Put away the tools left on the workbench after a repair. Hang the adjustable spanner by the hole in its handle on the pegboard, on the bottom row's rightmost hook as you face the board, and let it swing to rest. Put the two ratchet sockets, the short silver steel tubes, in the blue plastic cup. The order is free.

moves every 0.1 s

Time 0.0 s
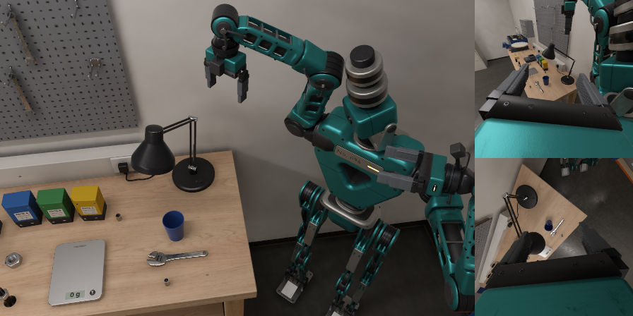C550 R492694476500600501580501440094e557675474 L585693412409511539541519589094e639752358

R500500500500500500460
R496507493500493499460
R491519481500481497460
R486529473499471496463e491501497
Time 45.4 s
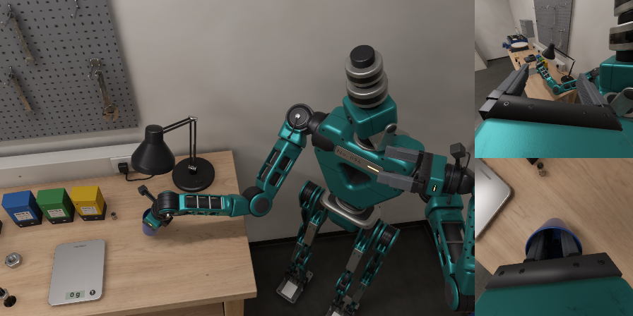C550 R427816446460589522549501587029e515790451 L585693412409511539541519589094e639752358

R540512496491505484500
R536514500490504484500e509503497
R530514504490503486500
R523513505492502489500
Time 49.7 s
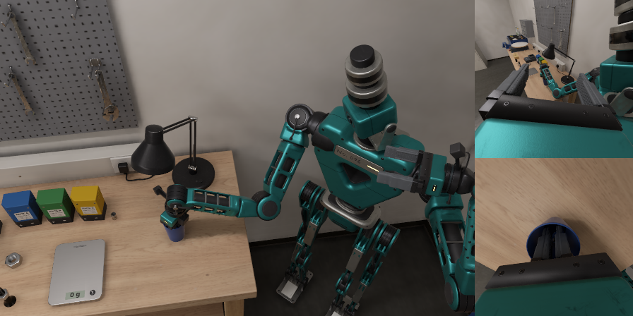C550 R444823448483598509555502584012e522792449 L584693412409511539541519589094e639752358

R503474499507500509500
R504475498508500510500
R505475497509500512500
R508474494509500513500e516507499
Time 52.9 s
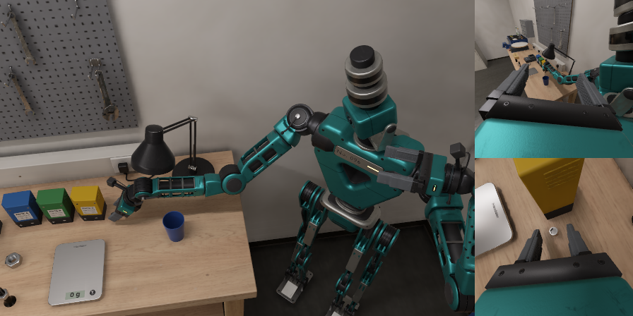C550 R387828465437577507512501599049e494787472 L584693412409511539541519589094e639752358

R494517500
R494512500
R496506500
R499501500
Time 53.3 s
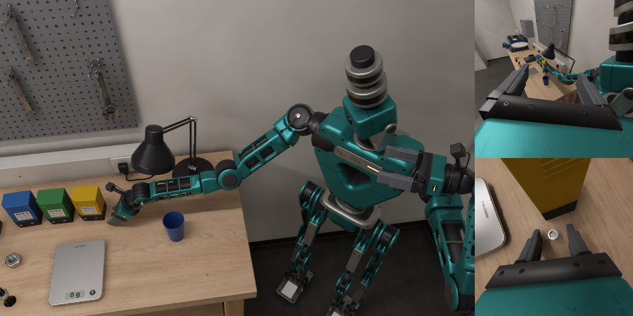C550 R385833465437577507512501599049e491784475 L584693412409511539541519589094e639752358

hold
R500500500500500500460
R500501500500500500460
R500500500500500500460
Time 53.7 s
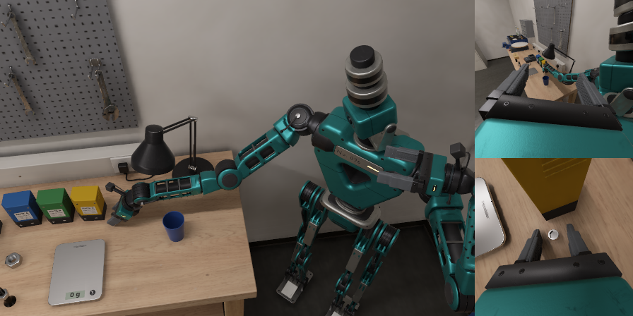C550 R385833465437577507512501599049e491784475 L585693412409511539541519589094e639752358

hold
R500500500500500500460
hold
hold
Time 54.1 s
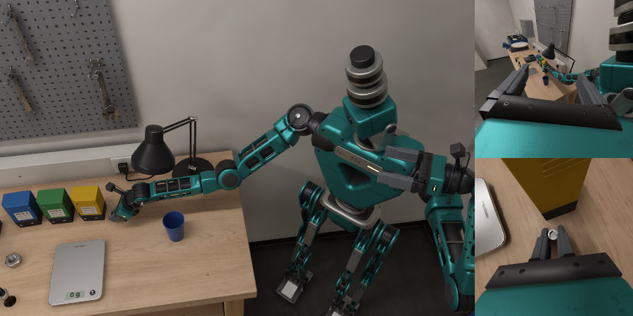C550 R385833465437577507512501599018e491784475 L585693412409511539541519589094e639752358

hold
hold
hold
R502494500
R507487498501501499500
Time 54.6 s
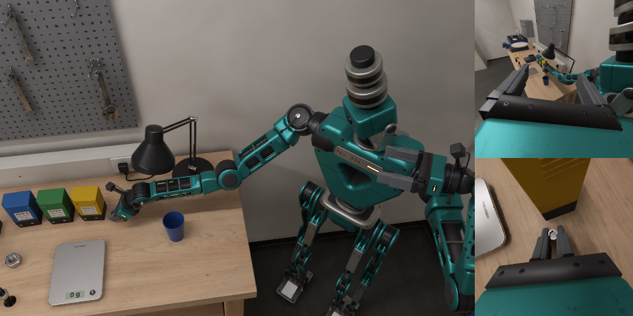C550 R385832465437577507512501599016e492785474 L584693412409511539541519589094e639752358

R521480490504506494500
R534475482507511489500
R539470476508512490500
R540469473509510493500
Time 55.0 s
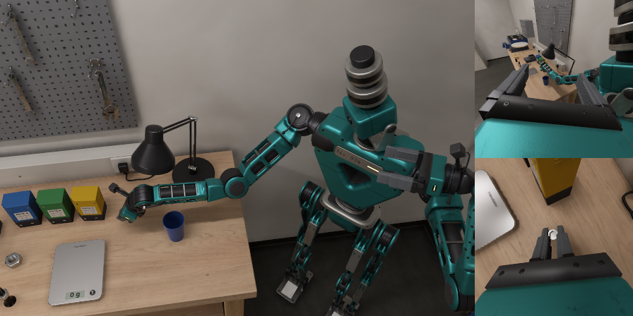C550 R398821458448583521524491597016e497784464 L585693412409511539541519589094e639752358

R539468471509508496500e517496475
R538467471508507499500
R539468472506506501500
R540470474505506503500
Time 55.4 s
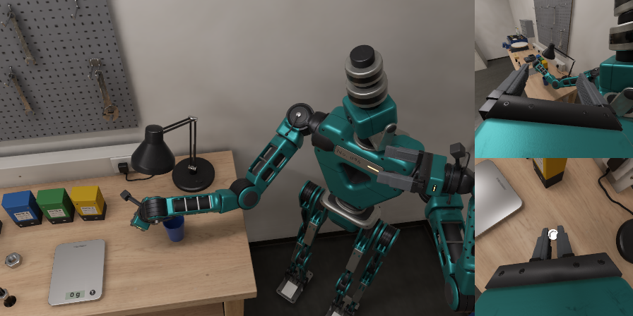C550 R413809447452581534533480592016e506783453 L584693412409511539541519589094e639752358

R544473476503506504500
R548478480500506505500e533512485
R550488492494508505500
R549499504489510504500
